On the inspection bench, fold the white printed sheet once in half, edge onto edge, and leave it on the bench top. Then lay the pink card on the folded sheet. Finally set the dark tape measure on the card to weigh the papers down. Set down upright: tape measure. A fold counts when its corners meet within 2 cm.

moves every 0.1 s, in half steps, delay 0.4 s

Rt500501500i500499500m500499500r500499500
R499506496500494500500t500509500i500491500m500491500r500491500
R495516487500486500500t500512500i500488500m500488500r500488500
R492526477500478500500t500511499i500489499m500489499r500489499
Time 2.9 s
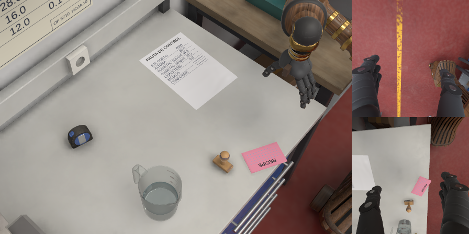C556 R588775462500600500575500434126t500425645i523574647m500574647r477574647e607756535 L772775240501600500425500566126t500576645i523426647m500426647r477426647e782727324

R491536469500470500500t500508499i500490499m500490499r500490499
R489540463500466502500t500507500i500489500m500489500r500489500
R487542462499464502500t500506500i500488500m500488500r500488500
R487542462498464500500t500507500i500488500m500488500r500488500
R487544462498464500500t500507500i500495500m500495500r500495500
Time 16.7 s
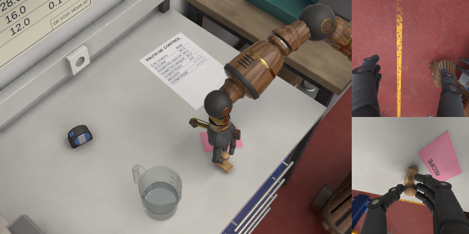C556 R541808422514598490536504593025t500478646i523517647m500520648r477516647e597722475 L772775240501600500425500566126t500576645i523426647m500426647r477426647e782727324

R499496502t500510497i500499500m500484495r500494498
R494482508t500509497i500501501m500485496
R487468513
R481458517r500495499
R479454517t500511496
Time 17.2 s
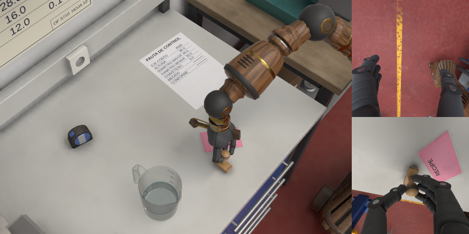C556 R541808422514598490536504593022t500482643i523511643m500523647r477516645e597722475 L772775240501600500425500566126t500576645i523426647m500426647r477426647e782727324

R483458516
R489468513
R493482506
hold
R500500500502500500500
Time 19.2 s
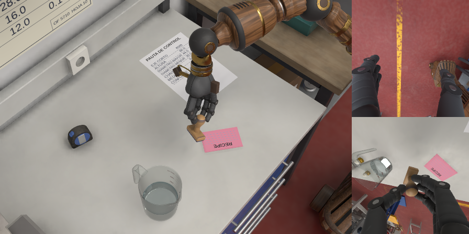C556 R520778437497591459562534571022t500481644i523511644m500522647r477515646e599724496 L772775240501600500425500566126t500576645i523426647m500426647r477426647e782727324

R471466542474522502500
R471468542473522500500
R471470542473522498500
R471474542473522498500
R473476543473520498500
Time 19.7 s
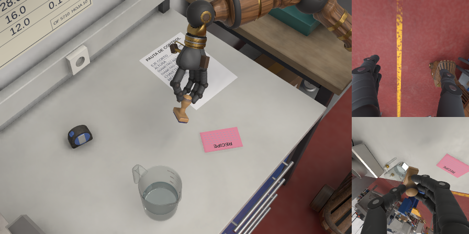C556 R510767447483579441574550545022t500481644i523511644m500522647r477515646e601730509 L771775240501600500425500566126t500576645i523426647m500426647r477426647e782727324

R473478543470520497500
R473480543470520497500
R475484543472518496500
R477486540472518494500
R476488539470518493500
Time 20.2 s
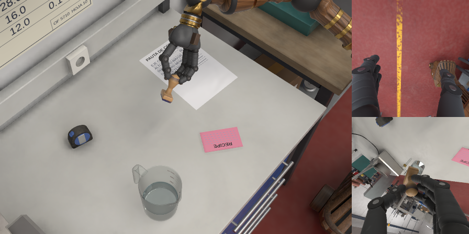C556 R502759459470562427581557515022t500481644i523511644m500522647r477515646e601739519 L772775240501600500425500566126t500576645i523426647m500426647r477426647e782727324

R478490536472516494500t500510497m500484494
R480494529476512495500
R485496522481510496500
R493498512489506496500
hold
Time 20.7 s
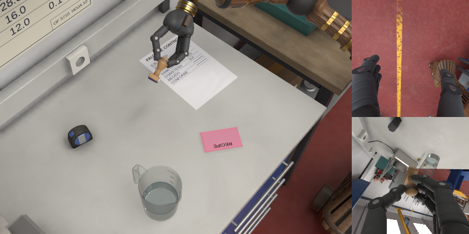C556 R495754470459541419584552484022t500481644i523511644m500522647r477515646e601750526 L772775240501600500425500566126t500576645i523426647m500426647r477426647e782727324

hold
hold
hold
R499504504
R496514509
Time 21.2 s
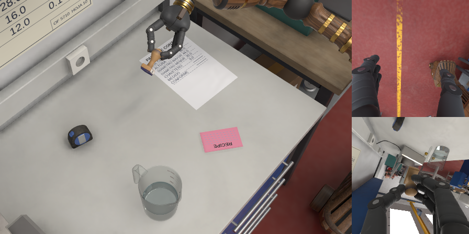C556 R491753475454531417584546471023t500480644i523511644m500521647r477514645e601756528 L771775240501600500425500566126t500576645i523426647m500426647r477426647e782727324

R492530516500502502500
R489546521499504502500
R485560522
R481570515
R482576504e487558489
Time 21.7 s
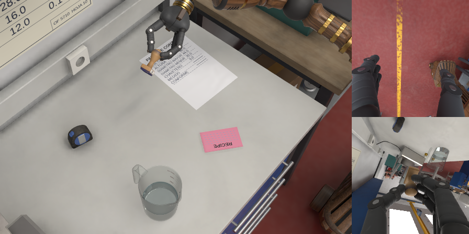C556 R490755476454531417584546471023t500480645i523511644m500521647r477514645e601756528 L772775240501600500425500566126t500576645i523426647m500426647r477426647e782727324

R483576490e484574483
R483572479500500498500t500513496m500485495
R485566473t500512496r500496498
R489552470500498500500
R494538475502498500500
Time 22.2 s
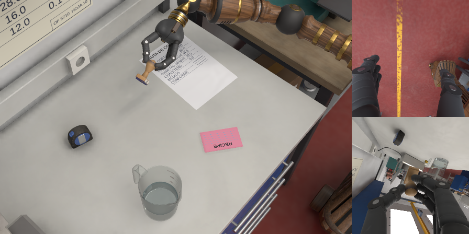C556 R486774479452530417583547469023t500480645i523511644m500521647r477514645e598772528 L772775240501600500425500566126t500576645i523426647m500426647r477426647e782727324

R498520482
R500508492
hold
hold
hold
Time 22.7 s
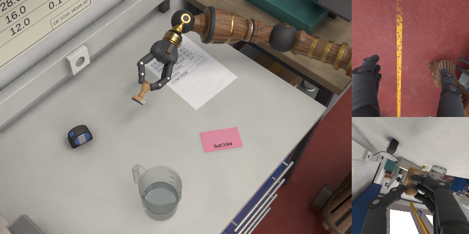C556 R483788472454531417584546470022t500480645i523511644m500521647r477514645e594786521 L771775240501600500425500566126t500576645i523426647m500426647r477426647e782727324

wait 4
R487480499483508496500
R471462499465516492500
R459450501452524487500
R454442505442528483500
R452440514438528480500t500513496
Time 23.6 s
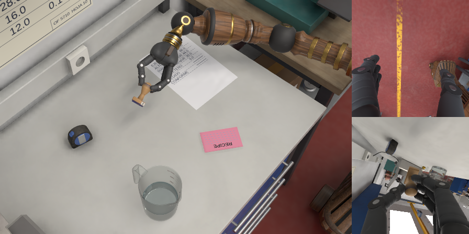C556 R483789472454531417584546470022t500480645i523511644m500521647r477514645e594787521 L772775240501600500425500566126t500576645i523426647m500426647r477426647e782727324

R453444519433526479500t500515494i500499499m500484494r500494498
R454452523433524479500t500517493i500498499m500483494r500493498
R455458527433522479500t500518493i500497499m500482494
R458464531433520477500m500481493r500492497
R461470534433518477500
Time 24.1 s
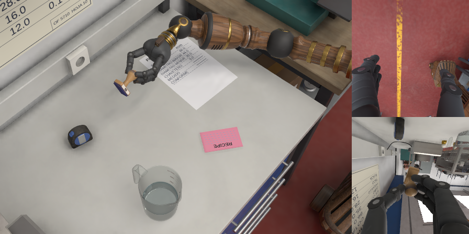C556 R472775473438501421578512439022t500480645i523511644m500521647r477514645e592790517 L772775240501600500425500566126t500576645i523426647m500426647r477426647e782727324

R463480534433514477500
R465488533433512477500
R466496531432512475500
R470502528432512475500
R471510525431510477500
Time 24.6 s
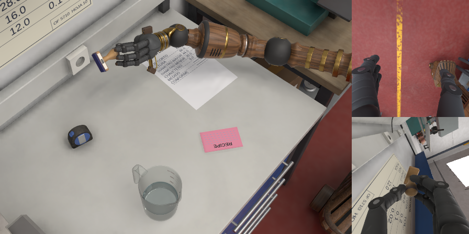C556 R460763481421473445561454435022t500481644i523508643m500521647r477514645e590793511 L772775240501600500425500566126t500576645i523426647m500426647r477426647e782727324

R473518523431508477500
R473526517432508475500
R476530510437506476500t500515495i500501501m500482494r500493498
R485522506457504484500t500516493i500500501m500481493
R494510501477502491500t500518493i500499500r500492497
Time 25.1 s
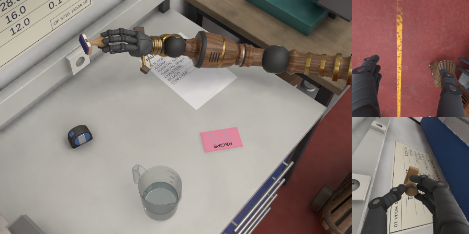C556 R450763490409466474540411476022t500481644i523508643m500521647r477514645e588796504 L772775240501600500425500566126t500576645i523426647m500426647r477426647e782727324

R498504500486502495500t500515495i500500499m500482494r500493498
R496504501489502496500t500511496i500502500m500484494r500495498
R496504499491500498500
R498504499496500499500m500484495
Rt500512496
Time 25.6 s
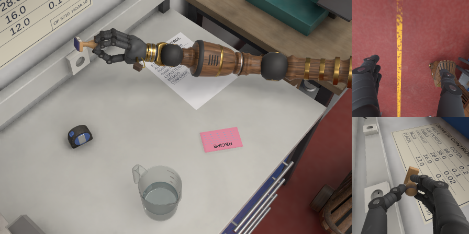C556 R445770493403476493522405520022t500481645i523508644m500521647r477514646e586797498 L771775240501600500425500566126t500576645i523426647m500426647r477426647e782727324

hold
hold
hold
hold
hold
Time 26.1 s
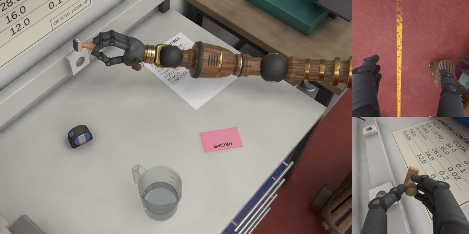C556 R444771493403478494520406526022t500481645i523510644m500521647r477514645e586797497 L771775240501600500425500566126t500576645i523426647m500426647r477426647e782727324

hold
R499504478475496491500
R498512455453494484500
R497520445444494480500
R497526445441494477500t500515494m500483494r500495498
R498530449443496477500t500517494i500499500r500494498
R499534453445498476500t500519492i500497499m500481493r500493497
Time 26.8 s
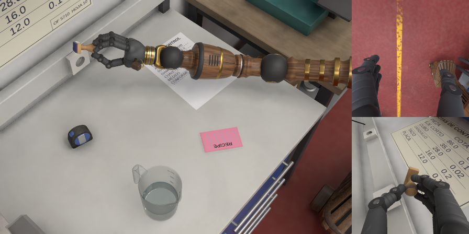C556 R444772490402481495516409538022t500481645i523510644m500521647r477514645e586797496 L772775240501600500425500566126t500576645i523426647m500426647r477426647e782727324

R499538459449500475500
R500544465453500474500r500492497
R501548469455502474500t500517494r500493498
R503550470456504471500t500514495i500501501m500482494
R504548474461506472500t500512496i500503501m500483494r500495499
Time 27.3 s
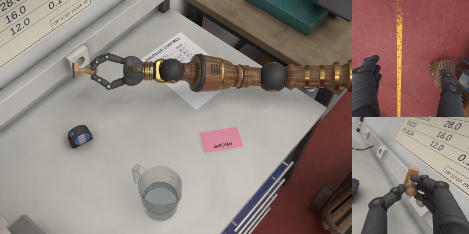C556 R443781476400501497497440580021t500481645i523509643m500521647r477514645e585799489 L772775240501600500425500566126t500576645i523426647m500426647r477426647e782727324

R504544474466504477500
R505538478471504480500
R506534484475504481500
R507528486482504484500
R505522488487504487500
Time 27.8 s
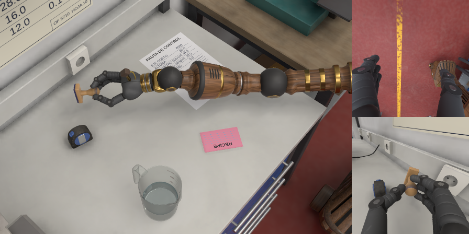C556 R444795468403525495490479597022t500481645i523509644m500521647r477514646e584798482 L772775240501600500425500566126t500576645i523426647m500426647r477426647e782727324

R503510493492502494500
R502502500
hold
hold
hold
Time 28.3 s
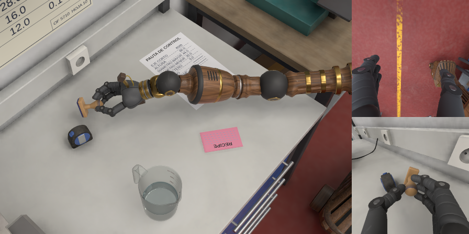C556 R445803463408537492492499600022t500481645i523510644m500521647r477514646e583796478 L772775240501600500425500566126t500576645i523426647m500426647r477426647e782727324

hold
R497504497499500502500
R492512494497498505500
R489518490496496507500
R489520488496498509500
R489522488496498511500
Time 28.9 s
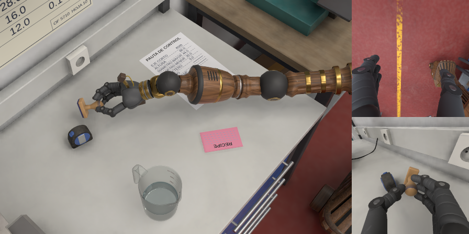C556 R445804463408537492492500600022t500481645i523510644m500521647r477514646e583797478 L772775240501600500425500566126t500576645i523426647m500426647r477426647e782727324

R489522488495498512500
R492520492495500512500
R494518493496500511500
R497518495497500507500
R499512496497502505500
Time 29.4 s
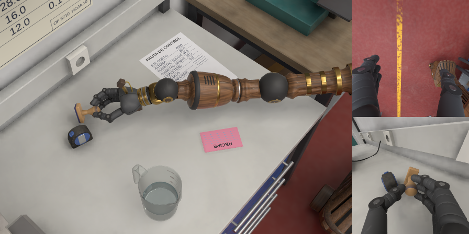C556 R442809460405530489489502599022t500481645i523510644m500521647r477514646e583796475 L772775240501600500425500566126t500576645i523426647m500426647r477426647e782727324

R502506491499500504500
R501500485
R500500484500498502500
R503500485
R505500488500496500500
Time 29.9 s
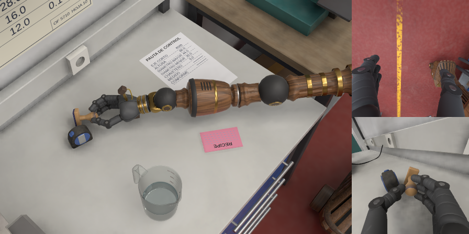C556 R441814459403522489489505599022t500481645i523510644m500521647r477514646e583795472 L771775240501600500425500566126t500576645i523426647m500426647r477426647e782727324

R506498492500494498500
R509498494499496496500
R511494493501496496500
R511494493501494496500
R509494494501494494500
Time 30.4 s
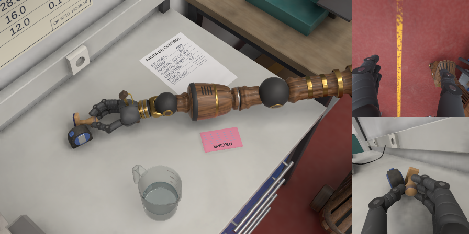C556 R441814454403521486487505599022t500481645i523510644m500521647r477514646e583797471 L772775240501600500425500566126t500576645i523426647m500426647r477426647e782727324

R509496494501496494500
R509496494501498496500
hold
R501498498
hold
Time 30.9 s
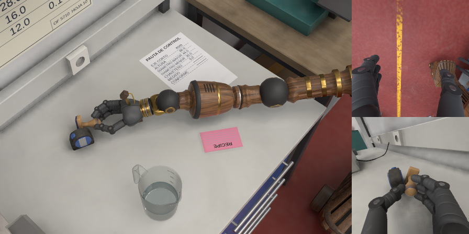C556 R444813453405525482483505598022t500481645i523510644m500521647r477514646e584801475 L772775240501600500425500566126t500576645i523426647m500426647r477426647e782727324

hold
R494500501499496502500
R488502501499496504500
R487504499499496506500
R491504496499496506500
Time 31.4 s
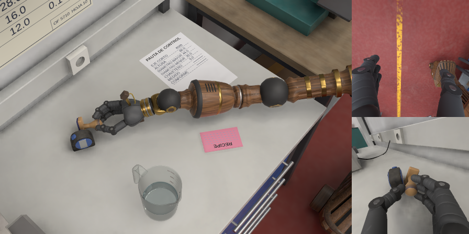C556 R445813452406527482482505598022t500481645i523510644m500521647r477514646e584802475 L772775240501600500425500566126t500576645i523426647m500426647r477426647e782727324

R497502497499494504500
R503498495500490502500
R505498495500488500500
R506498492500488500500
R505498488500488500500
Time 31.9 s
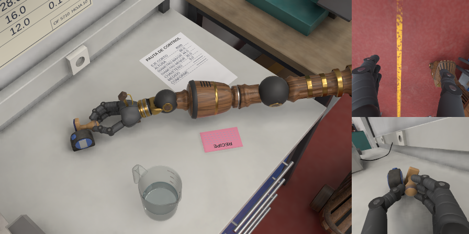C556 R442814451405523478478505597022t500481645i523510644m500521647r477514646e583796472 L771775240501600500425500566126t500576645i523426647m500426647r477426647e782727324

R505498488500490500500
R507498488498490500500
R508498490500490500500
R508498490500490500500
R508498490500492500500
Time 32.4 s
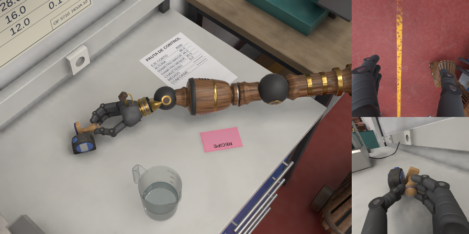C556 R443814449408523468468505595022t500481645i523510644m500521647r477514646e582794473 L771775240501600500425500566126t500576645i523426647m500426647r477426647e782727324

hold
R501498498500498500500
hold
hold
hold
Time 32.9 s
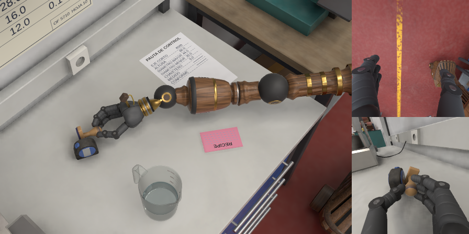C556 R445814446411523461461505592022t500481645i523510644m500520647r477514646e583795474 L772775240501600500425500566126t500576645i523426647m500426647r477426647e782727324

hold
R499500502502500501500
R498500500507500504500
R497498497512498505500
R499498494516498506500
R500496492514498505500
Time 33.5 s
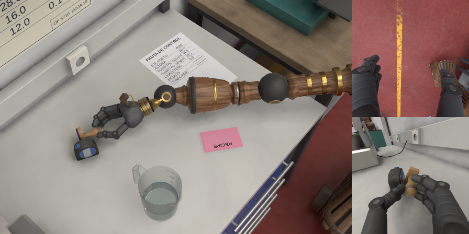C556 R445814445411523460460505592022t500481645i523510644m500520647r477514646e582794474 L772775240501600500425500566126t500576645i523426647m500426647r477426647e782727324

R502498489509498504500
R504498491504496501500
R506500492500492500500
R509498494498490500500
R511496493500490500500
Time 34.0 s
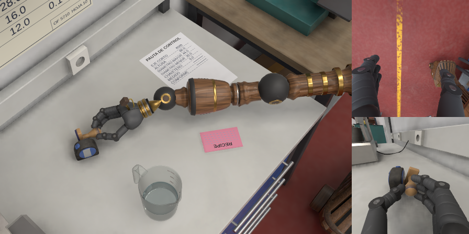C556 R445813444411523462459492591022t500481645i523510644m500520647r477514646e582792472 L772775240501600500425500566126t500576645i523426647m500426647r477426647e782727324

R510498491500490500500
R508498492498490500500t500514495m500484495
R510498491500490500500
R510498491500490500500
hold
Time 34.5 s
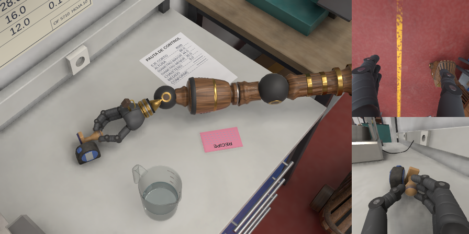C556 R446813442414523455452491587022t500481645i523510644m500520647r477514646e582794473 L772775240501600500425500566126t500576645i523426647m500426647r477426647e782727324

hold
hold
R498498499500502500500
R495498495500506500500
R496500491500506500500
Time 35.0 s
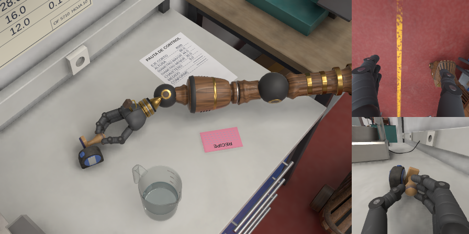C556 R448813440417523449446492584022t500481645i523510644m500521647r477514646e582794474 L772775240501600500425500566126t500576645i523426647m500426647r477426647e782727324

R499500488
R504498489500498500500
R508498490500494502500
R510498491500490502500
R510498491500490500500
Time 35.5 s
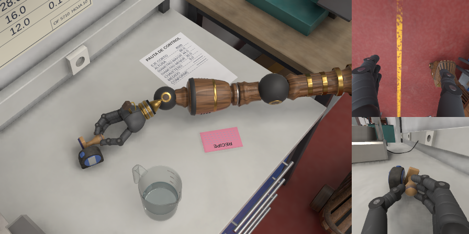C556 R448814438415523452449492586022t500481645i523510644m500521647r477514646e582793472 L772775240501600500425500566126t500576645i523426647m500426647r477426647e782727324

R510496491500490500500
R512500491500490500500
R512500491498490500500
R510498491498490500500
R507496494
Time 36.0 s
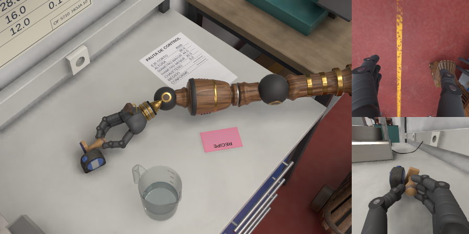C556 R450813435419522446443491582022t500481645i523510644m500521647r477514646e582794473 L771775240501600500425500566126t500576645i523426647m500426647r477426647e782727324

hold
hold
hold
R499490502502502500500
R497482505504504501500
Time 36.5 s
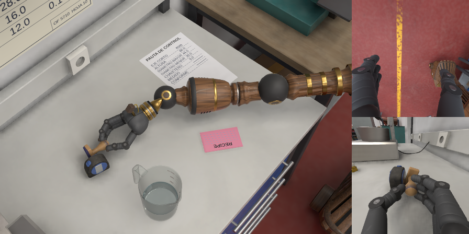C556 R452813433423522441438491578022t500481645i523510644m500521647r477514646e582795473 L772775240501600500425500566126t500576645i523426647m500426647r477426647e782727324

R500476502507506503500
R501470498507506503500
R498456490509506504500
R493444481512508505500
R494442473514508505500
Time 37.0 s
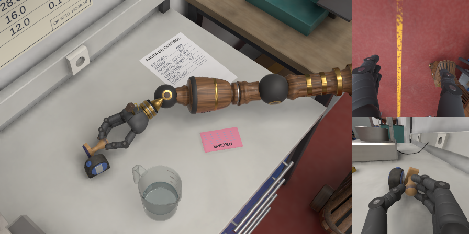C556 R451811434421523443440489579022t500481645i523510644m500521647r477514646e583796474 L772775240501600500425500566126t500576645i523426647m500426647r477426647e782727324

R494446466515506505500
R494462458515506505500
R494484450513506503500
R496500450513506501500
R498508455511506502500t500515494i500499500
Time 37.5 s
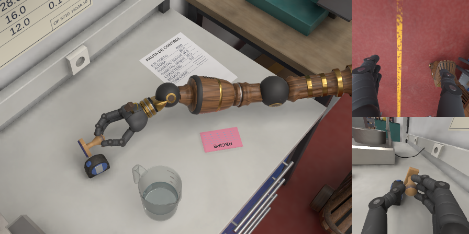C556 R450798429417526451445478581022t500481645i523510644m500521647r477514646e583796472 L772775240501600500425500566126t500576645i523426647m500426647r477426647e782727324

R499516471506504501500t500514495
R501520487
R500522500
R500524502
R500514502502500500500
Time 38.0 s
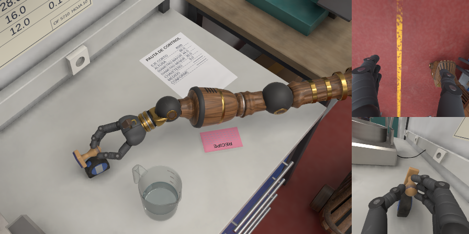C556 R449796417414529458450468580022t500481645i523510644m500521647r477514646e582789460 L772775240501600500425500566126t500576645i523426647m500426647r477426647e782727324

hold
R502496500500500500500
hold
hold
R503498505500498500500
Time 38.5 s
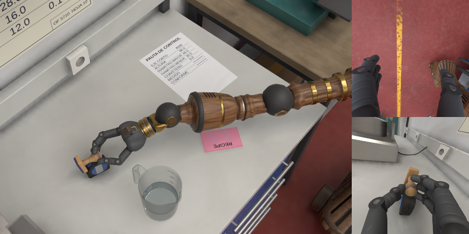C556 R449801416414530459450467580022t500481645i523509644m500521647r477514646e583789459 L771775240501600500425500566126t500576645i523426647m500426647r477426647e782727324

R506498509500496500500
R508498508501496496500
R510498508504498491500
R510496508507500488500
R511496510508500484500
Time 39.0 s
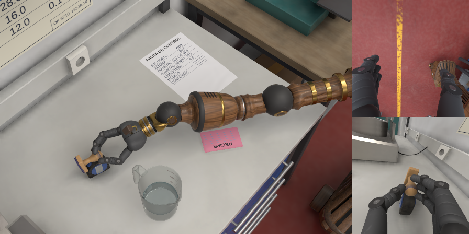C556 R450801417414530458449467580022t500481645i523509644m500521647r477514646e583791459 L771775240501600500425500566126t500576645i523426647m500426647r477426647e782727324

R513494511508500482500
R515496513508500484500
R515496513508500484500
R518496514506500484500
R513496509504500491500
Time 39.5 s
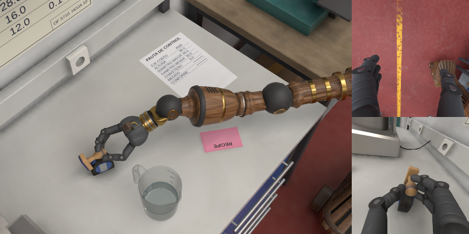C556 R452801419419541459445469577022t500481645i523509644m500521647r477514646e583790461 L771775240501600500425500566126t500576645i523426647m500426647r477426647e782727324

hold
hold
hold
R509498504503502493500
R516496508505504488500
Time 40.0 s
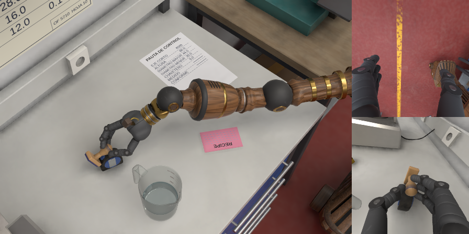C556 R456801422424553462441471576022t500481645i523509644m500521647r477514646e582788462 L772775240501600500425500566126t500576645i523426647m500426647r477426647e782727324

R523494511508502484500
R528496514510502481500
R531494517509500479500
R534496521511500477500
R538498522511500477500
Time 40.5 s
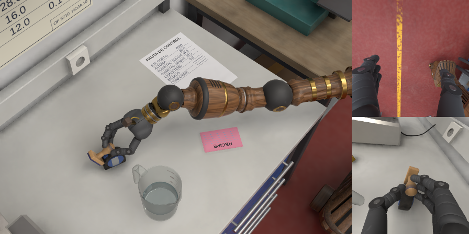C556 R458801423427558464441472576022t500481645i523509644m500521647r477514646e582787462 L771775240501600500425500566126t500576645i523426647m500426647r477426647e782727324

R540498519511500477500
R540500519511500479500
R542500519509500479500
R542502521508500482500
R540500521506500484500
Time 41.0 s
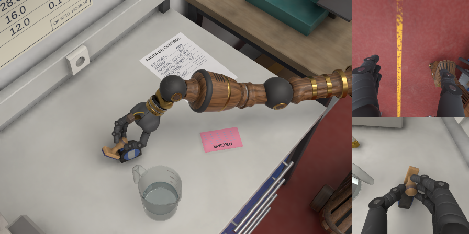C556 R468800428440575471436477573022t500481645i523509644m500521647r477514646e582785462 L772775240501600500425500566126t500576645i523426647m500426647r477426647e782727324

R538500520507500486500
R535502518505500488500
R528502516504500491500
R524500513503500493500
R518498508501498496500
